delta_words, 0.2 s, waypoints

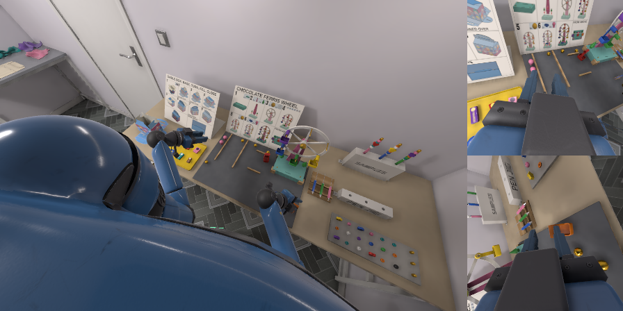R 287 724 206, 74 66 11, -49 65 -59, 34. L -156 606 509, 67 53 51, 61 0 -79, 33. Base. Camera 823, 0 84 55, 100 0 0

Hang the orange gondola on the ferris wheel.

R left 2 down 16 near 3 tipaway 0 L right 0 B500500500
